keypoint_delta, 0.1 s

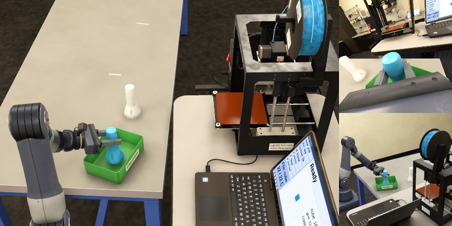R -224 1190 1185, 91 26 32, 33 0 -94, 38. Camera 1260, -2 67 74, 100 3 0

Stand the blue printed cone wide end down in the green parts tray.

R500502500502499493496500509
